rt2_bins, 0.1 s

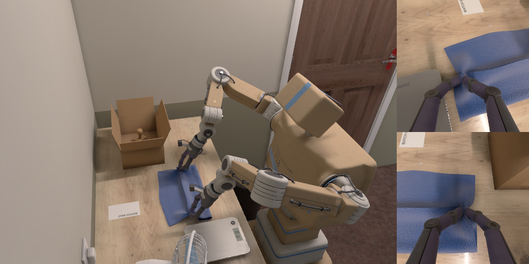R 477 -261 44, 50 -2 -86, -5 -100 0, 1, tips 0 -8 146, 0 10 148. L 482 2 45, 47 -20 -86, -24 -96 10, 1, tips 0 6 146, 0 -11 148. Camera 672 838 1071, -20 -78 -59, -97 23 1

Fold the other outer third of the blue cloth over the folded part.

0 134 127 125 128 128 128 255 128 128 128 128 128 128 134 128 124 128 128 128 255 128 128 128 128 128 128
